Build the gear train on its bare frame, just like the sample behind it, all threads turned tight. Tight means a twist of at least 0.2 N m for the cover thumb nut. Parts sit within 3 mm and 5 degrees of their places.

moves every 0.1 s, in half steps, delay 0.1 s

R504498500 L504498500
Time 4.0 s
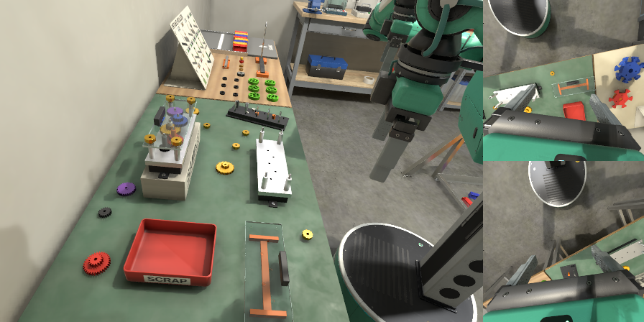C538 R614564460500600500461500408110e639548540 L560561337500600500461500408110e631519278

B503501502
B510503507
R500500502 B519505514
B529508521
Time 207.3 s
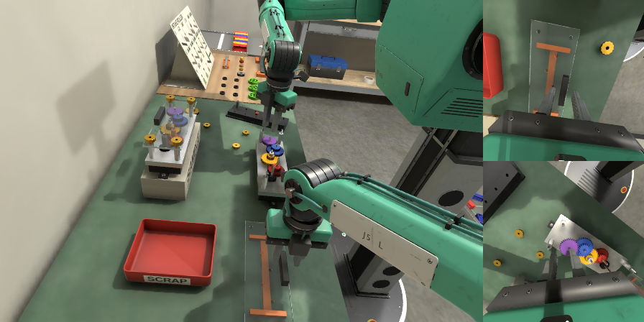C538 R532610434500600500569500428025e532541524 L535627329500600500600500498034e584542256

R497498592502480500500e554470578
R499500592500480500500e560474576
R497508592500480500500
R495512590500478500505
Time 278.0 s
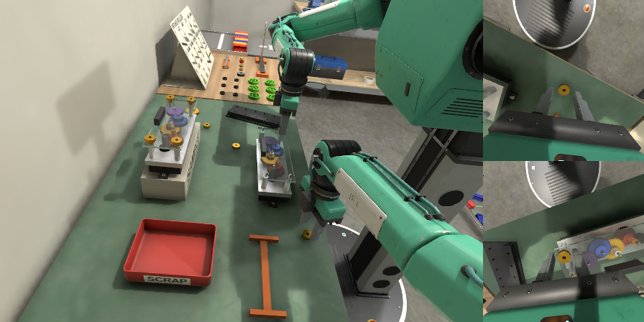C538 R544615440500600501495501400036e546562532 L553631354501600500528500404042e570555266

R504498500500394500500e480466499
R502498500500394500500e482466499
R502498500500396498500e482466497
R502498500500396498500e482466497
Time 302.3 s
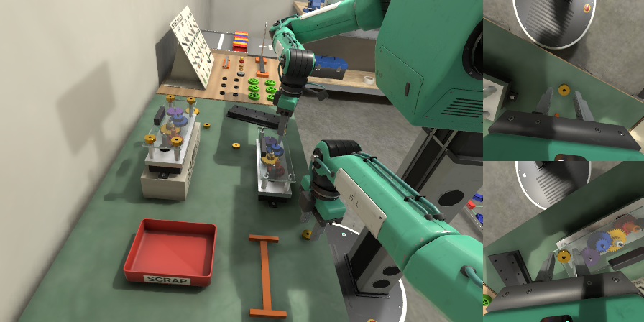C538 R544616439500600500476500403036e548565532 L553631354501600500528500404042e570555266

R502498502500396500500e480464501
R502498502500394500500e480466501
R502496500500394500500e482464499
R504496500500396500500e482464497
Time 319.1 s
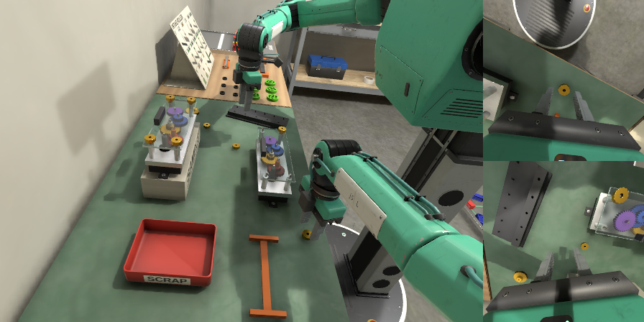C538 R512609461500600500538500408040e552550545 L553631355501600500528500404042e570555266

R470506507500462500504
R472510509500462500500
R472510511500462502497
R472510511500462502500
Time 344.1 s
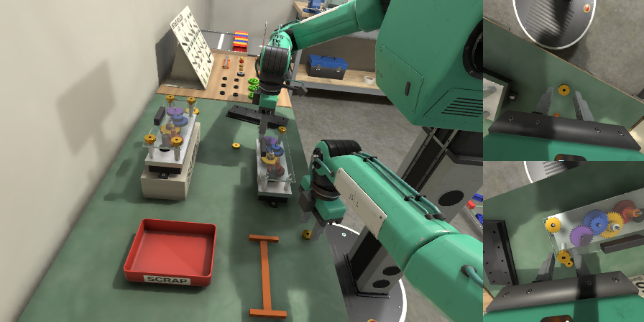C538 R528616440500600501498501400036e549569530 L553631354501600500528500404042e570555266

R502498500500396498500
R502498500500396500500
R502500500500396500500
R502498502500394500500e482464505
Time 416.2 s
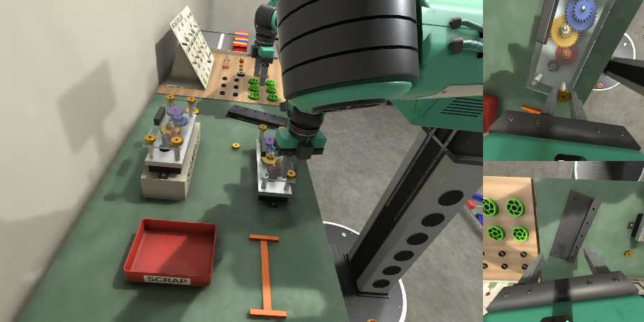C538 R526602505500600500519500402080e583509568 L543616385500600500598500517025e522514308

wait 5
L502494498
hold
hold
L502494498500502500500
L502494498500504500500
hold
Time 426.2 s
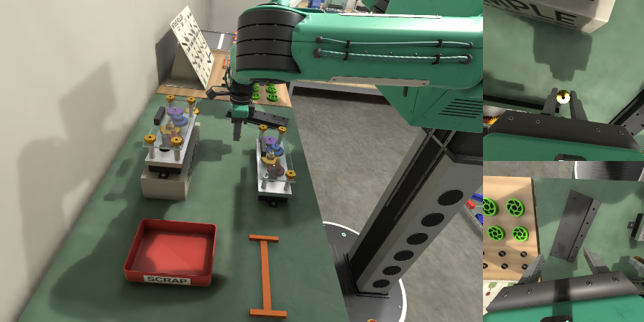C538 R526602505500600500519500402080e584509568 L508625442500600500498500600025e514530358

Re492494496 L502416492500498500500
L502426488500492500500
L507452476500480500500
L515478462500470500500
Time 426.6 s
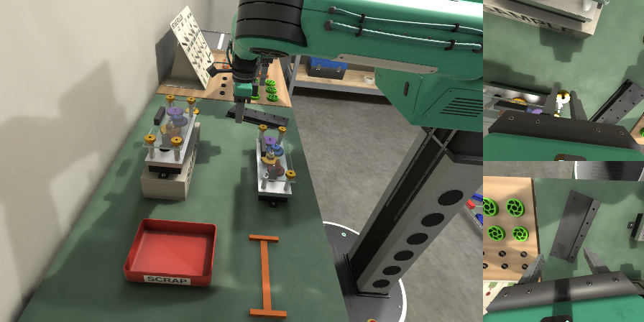C538 R526602505500600500519500402080e583508568 L508608440499600500494500600025e514518354

L517490455500464500500
L521496455500462498500
L521498457500462498500
L519498457498462500500
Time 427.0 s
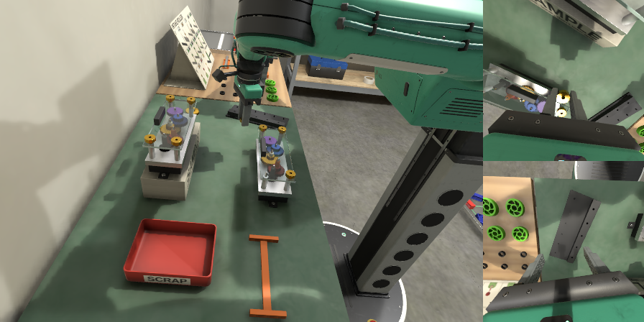C538 R526602505500600500519500402080e583508568 L512607431500600500467500595025e514515346

L517498455498462500500
L517498453500464500500e503488464
Re494500498 L515498454500464500500
L515498456500462500500
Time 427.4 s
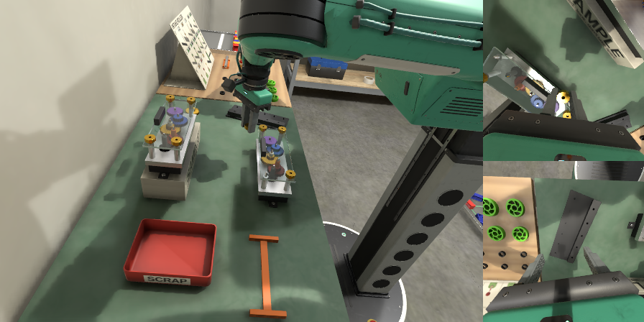C538 R526602505500600500519500402080e583508568 L515607423500600500446500584025e514513338

L517500453500462500500
L517498453500464500500
L517498453500464500500
L517498455500462500500
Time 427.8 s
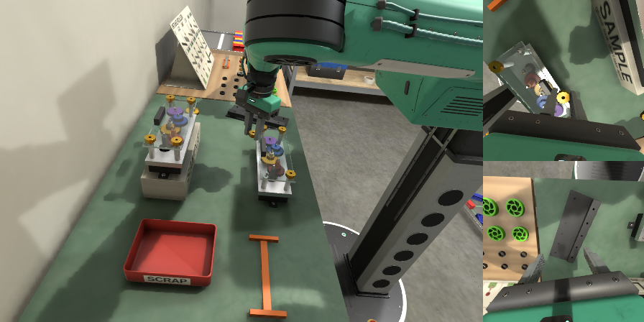C538 R526602505500600500519500402080e583508568 L518607413500600500423500563025e516512329

L515498454500462500500
L515498454500464500500e511492462
L515496456500464500500
L515494458500462500500
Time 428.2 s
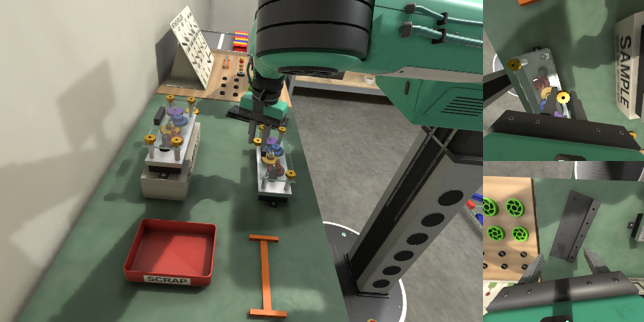C538 R526602505500600500519500402080e583508568 L521606403500600500408500540025e518511320

L515496456500462500500
L517498455500464500500
L517500455500464500500
L519502457498462500500
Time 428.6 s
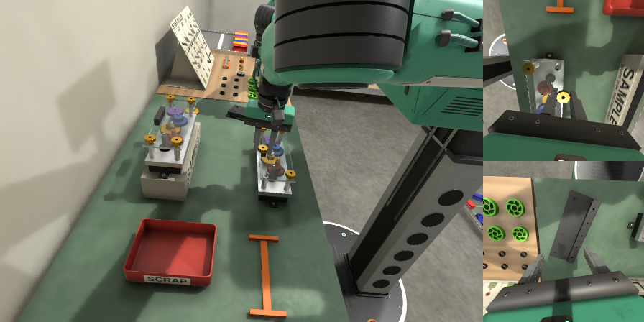C538 R526602505500600500519500402080e583508568 L524606394499600500401499513025e521511311

L519502461498466498500e515500466
Re494498498 L515504466500470500500e515500470
L509508474500478500500
L505512482500486500500
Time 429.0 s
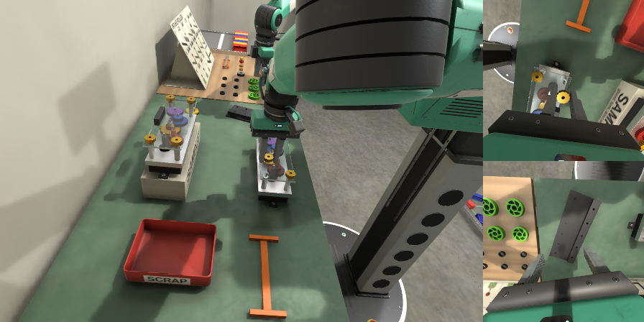C538 R526602505500600500519500402080e584509568 L527607387500600499401500488025e525511304

L506520490
L502518496
L502512498
hold
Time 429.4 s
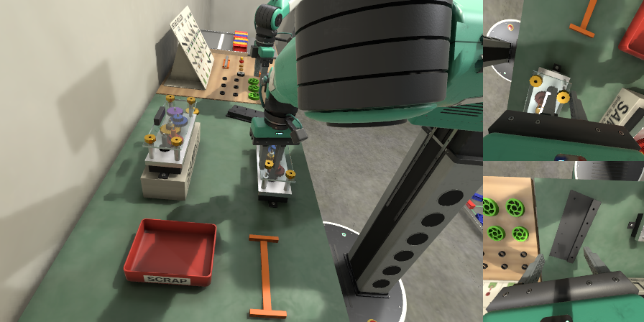C538 R526602505500600500519500402080e583508568 L527611385500600499401500484025e525514302

hold
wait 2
L502500498
L500502498
L500504494
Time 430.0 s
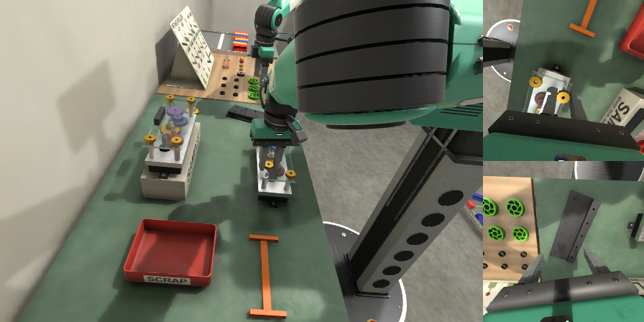C538 R526602505500600500519500402080e583508568 L528611385500600499401500485025e525514302

L500506492
L500506494
L500504496
L502502498
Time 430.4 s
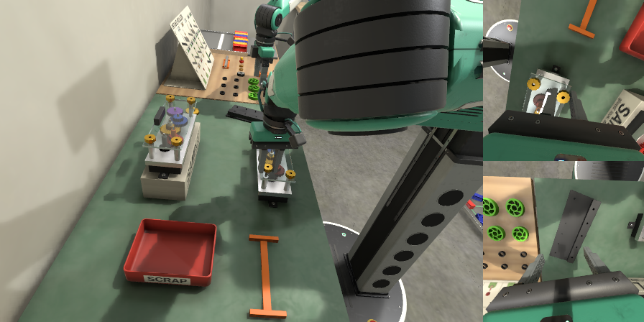C538 R526602505500600500519500402080e583508568 L527613384500600499401500485025e525515302

L502502498
hold
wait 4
L502500498
L502502500
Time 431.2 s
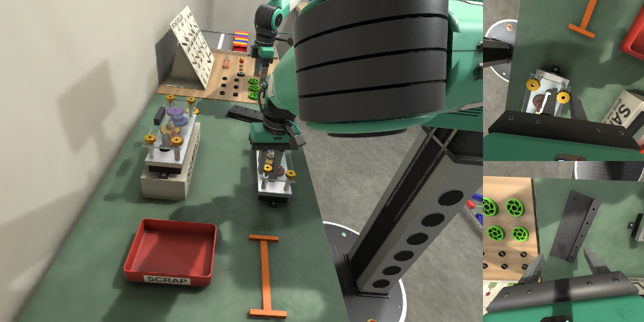C538 R526602505500600500519500402080e583508568 L527613384500600499401500485025e525515302

L502504500
L502504498
L502504498
L502504496
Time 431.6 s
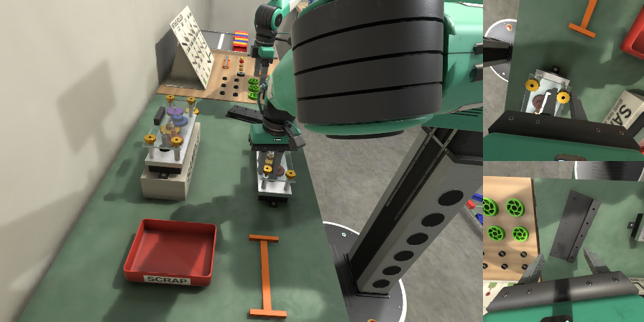C538 R526602505500600500519500402080e583508568 L527614384500600499401500485025e525516302

L502506496
L500508496
hold
hold
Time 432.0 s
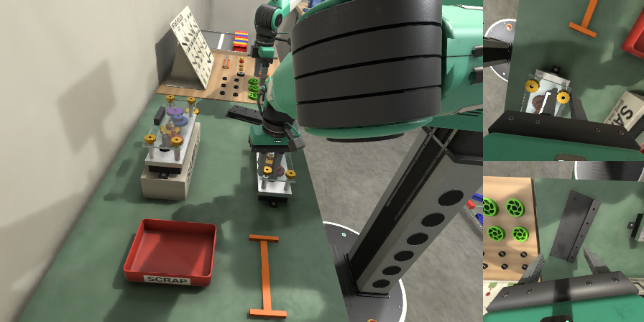C538 R526602505500600500519500402080e583508568 L527615385500600500401500485025e525517302

hold
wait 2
L500500496500514502500
L500500496500534502500
L500500498500566502500e494482514
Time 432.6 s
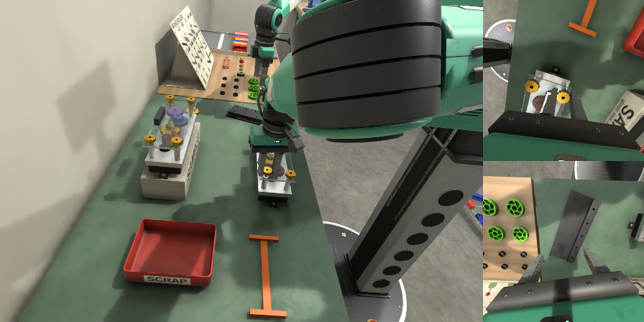C538 R526602505500600500519500402080e583508568 L527615385500600500401500488025e525517302

L498500498500594500500e493474520
L498500498500608500500e495474518
L500500498500610502500e494476516
L500500498500610502500e496486512
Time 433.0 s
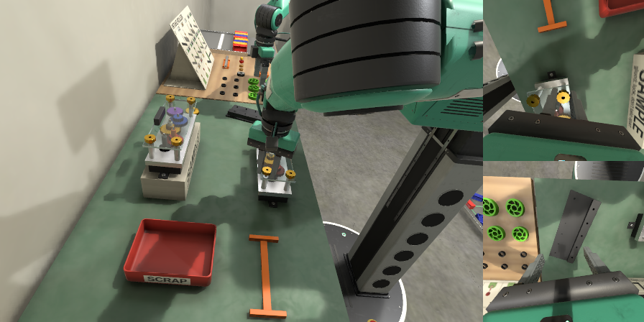C538 R526602505500600500519500402080e583508568 L527615385500600500412500547025e524512305

L500500498500610500500e500506500
L500500498500610500500e500506500
L502500498500610502500
L502500498500608502500e498500504
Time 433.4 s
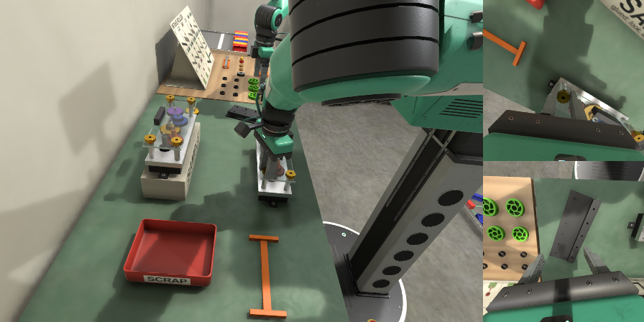C538 R526602505500600500519500402080e584509568 L527615385500600500474500596025e524511306

L502500498500608500500e500510498
L502500498500610500500
L504500498498610500500
L504498496498608500500
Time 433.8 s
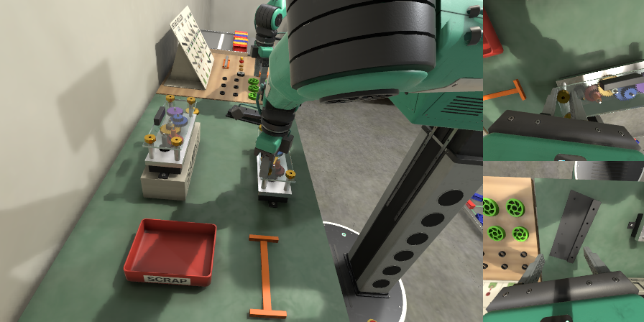C538 R526602505500600500519500402080e583508568 L527615385500600500551500586025e523510307

L502498496500604500500
L502498496500588500500
L502498494500564500500
L502498494500534500500e500488510
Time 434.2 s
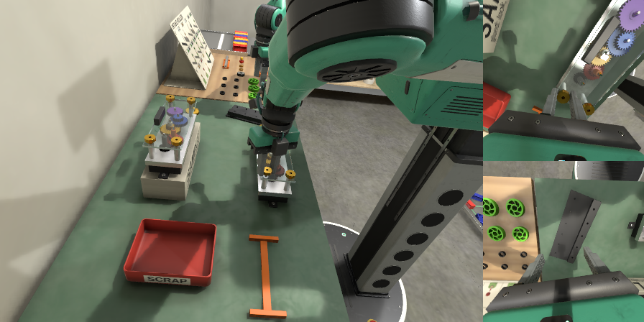C538 R527602505500600500519500402080e583508568 L527615385500600500596500530025e522507309

hold
hold
hold
L500498494498500502514
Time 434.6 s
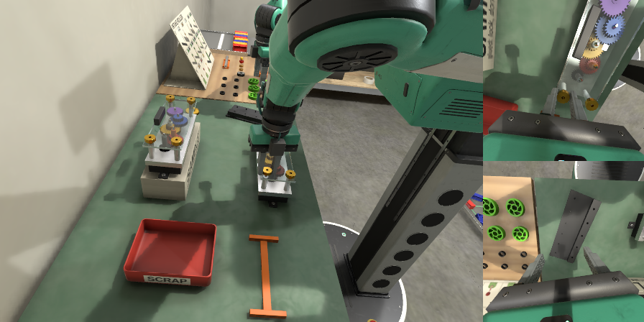C538 R526602505500600500519500402080e584509568 L527615385500600501599500515025e523505310

L500498494498500500511
hold
hold
L502500500500496502500
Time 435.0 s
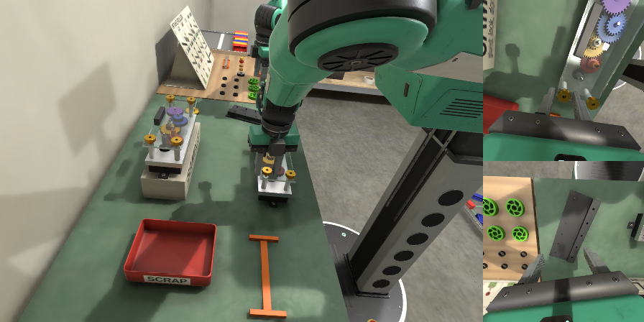C538 R526602505500600500519500402080e584509568 L527615385500600500599500514036e523505310

L502500498500484502500
L504500494500466500500
L504500494500436500500
L504500498502410500500e507548470
